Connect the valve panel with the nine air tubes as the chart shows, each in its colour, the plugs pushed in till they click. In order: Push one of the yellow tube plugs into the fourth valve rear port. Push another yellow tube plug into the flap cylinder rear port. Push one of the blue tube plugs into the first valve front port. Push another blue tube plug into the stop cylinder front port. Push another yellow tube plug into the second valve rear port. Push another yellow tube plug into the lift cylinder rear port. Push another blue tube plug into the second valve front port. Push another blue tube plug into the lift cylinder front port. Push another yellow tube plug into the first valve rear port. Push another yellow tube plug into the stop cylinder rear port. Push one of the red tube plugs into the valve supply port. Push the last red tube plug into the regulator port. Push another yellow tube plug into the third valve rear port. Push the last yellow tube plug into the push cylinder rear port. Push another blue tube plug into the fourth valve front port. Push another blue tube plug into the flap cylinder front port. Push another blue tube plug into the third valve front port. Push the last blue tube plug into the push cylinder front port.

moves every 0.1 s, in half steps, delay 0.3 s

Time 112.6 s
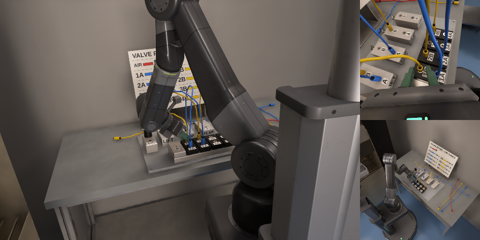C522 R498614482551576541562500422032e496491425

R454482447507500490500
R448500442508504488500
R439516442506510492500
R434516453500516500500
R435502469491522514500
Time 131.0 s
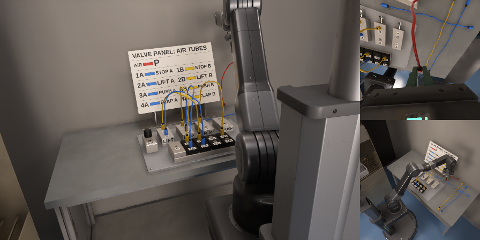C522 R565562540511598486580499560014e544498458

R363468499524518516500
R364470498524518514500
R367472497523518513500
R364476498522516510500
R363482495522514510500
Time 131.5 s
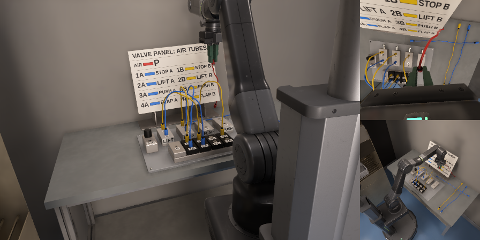C522 R528552541496600508589500546014e533490446

R365484491522514510500
R365484487523514508500
R364484484521512508500
R365488482519510507500
R365494481519510507500
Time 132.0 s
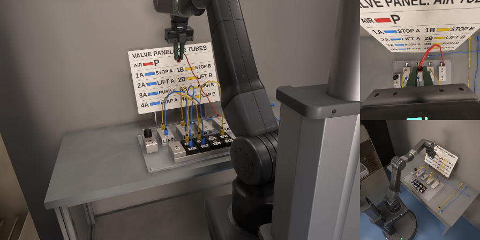C522 R491546540491595529595500532014e522486435

R367498477520510505500
R370498472518508504500
R371500468517508506500
R372500462517508506500
R373498455516506503500
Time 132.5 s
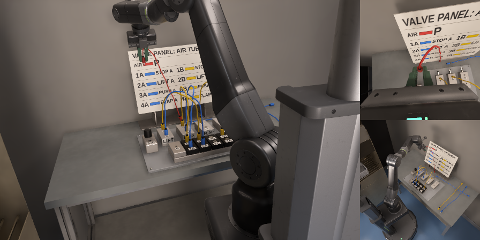C522 R454544535490588546598499522014e509487430

R374500449516506503500
R379504443516506503500
R386504437514506502500
R393506432514506502500
R400514426514506502500
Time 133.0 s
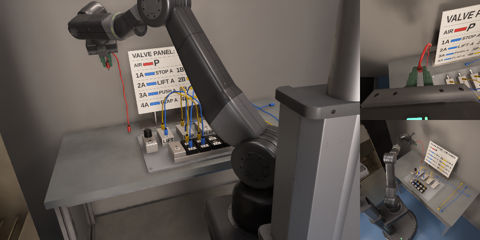C522 R422545525491581558599500516014e491494426

R411518418513506502500
R427520412512508503500
R451520408510508502500
R477524403509508500500
R501528399506508501500
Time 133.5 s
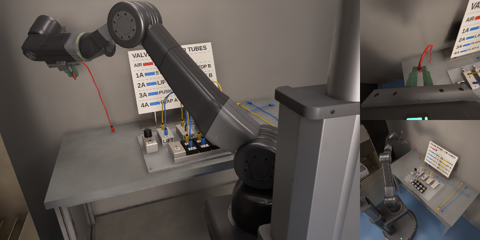C522 R390549504494572569600500509014e474504419

R523532400504508500500
R545534404503508499500
R560534407500508500500
R574534413500508500500
R586536426498508499500
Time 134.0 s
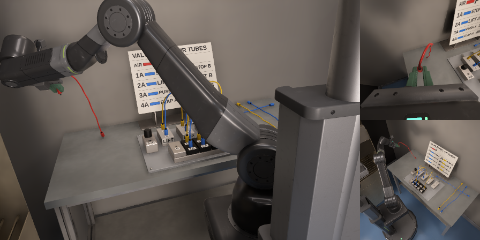C522 R388557478499567575600500501014e472501405

R594538441496508500500
R599538450494508499500
R605540461494506499500
R610542473494506499500
R617544487493506501500
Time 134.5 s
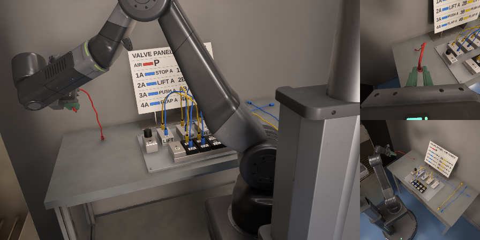C522 R410567457504567574600500494014e486490395

R618546498493504501500
R619548510491502500500
R621548520491502500500
R621550529491504500500
R622552536491502500500
